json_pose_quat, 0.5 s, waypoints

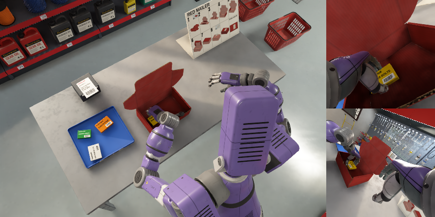R 401 -303 211, 28 20 -94, 76 56 34, 58, tips 15 11 125, 21 83 125, 4 83 125, -13 84 122. L 496 -2 32, 3 0 -100, -100 -2 -3, 50, tips 15 -13 124, 21 -78 125, 4 -78 125, -12 -78 122. Base. Camera 89 331 1235, 32 -29 -90, -58 -81 6
{"right": {"position": [0.401, -0.303, 0.211], "rotation": [0.079, 0.445, 0.878, 0.156], "gripper": 0.058, "thumb": [0.015, 0.011, 0.125], "index": [0.021, 0.083, 0.125], "middle": [0.004, 0.083, 0.125], "ring": [-0.013, 0.084, 0.122]}, "left": {"position": [0.496, -0.002, 0.032], "rotation": [0.013, -0.715, 0.698, -0.011], "gripper": 0.050, "thumb": [0.015, -0.013, 0.124], "index": [0.021, -0.078, 0.125], "middle": [0.004, -0.078, 0.125], "ring": [-0.012, -0.078, 0.122]}, "base": [0.000, 0.000, 0.000]}

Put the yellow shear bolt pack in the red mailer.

{"right": {"thumb": [0.015, 0.011, 0.124], "index": [0.020, 0.083, 0.125], "middle": [0.003, 0.084, 0.126]}, "left": {"position": [0.497, -0.002, 0.023], "gripper": 0.035, "thumb": [0.015, -0.036, 0.120], "index": [0.021, -0.065, 0.123], "middle": [0.004, -0.071, 0.124], "ring": [-0.012, -0.075, 0.121]}}
